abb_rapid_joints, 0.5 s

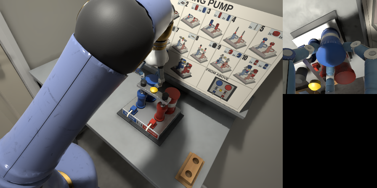R joints 35 37 49 86 -29 71 79, 562 -30 156, 0 -2 -100, 49 -87 1, 53, tips 0 -32 146, 31 18 146, -30 18 146. Torso joints 529. Base. Camera 105 -231 589, 61 32 -73, 54 -84 8
MoveAbsJ [35.4,36.7,49.0,86.0,-29.5,70.6,78.8], vmax, fine, tool0;
g_MoveTo 52.7;
Set_thumb [0.0,-32.1,145.9];
Set_index [31.0,18.3,146.1];
Set_middle [-29.9,17.9,145.7];
Set_torso [529.2];
Set_base [0.0,0.0,0.0];

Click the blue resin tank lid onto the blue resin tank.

MoveAbsJ [35.6,36.7,49.0,85.9,-29.4,70.7,78.5], vmax, fine, tool0;
g_MoveTo 37.7;
Set_thumb [0.0,-18.2,141.0];
Set_index [10.1,7.1,138.1];
Set_middle [-10.4,8.4,138.8];
